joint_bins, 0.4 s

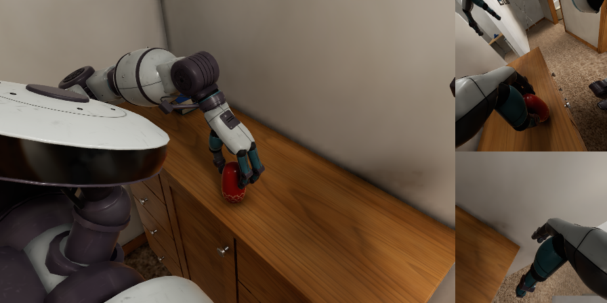R joints 39 113 25 122 -79 71 -138, 588 -369 264, 0 0 -100, 100 0 0, 119, tips 21 -13 152, 30 130 154, 6 130 155. L joints 118 57 -63 135 104 -70 -4, 494 74 81, 0 0 -100, -13 99 0, 47, tips 21 -23 153, 34 -91 154, 8 -90 155. Torso joints 280. Base. Camera 104 -345 608, 52 58 -62, 72 -69 -4

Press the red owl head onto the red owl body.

127 128 128 128 128 128 128 255 128 128 128 128 128 128 128 128 128 129 128 129 127 129 127 128 69 128 128 128 128 128 128 128 128 128 128 128 128 128
